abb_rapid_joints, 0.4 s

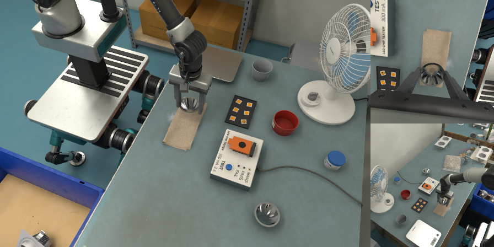R joints -84 47 -6 91 6 42 76, 114 538 68, 0 -1 -100, 0 -100 1, 72. Torso joints 187. Camera 702 757 890, -52 -21 -83, -37 93 -1
MoveAbsJ [-84.0,47.0,-5.6,91.2,6.1,42.5,75.9], vmax, fine, tool0;
g_MoveTo 71.7;
Set_torso [186.8];

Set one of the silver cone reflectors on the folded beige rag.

MoveAbsJ [-86.6,49.7,-5.2,91.0,6.5,40.0,78.4], vmax, fine, tool0;
g_MoveTo 69.2;
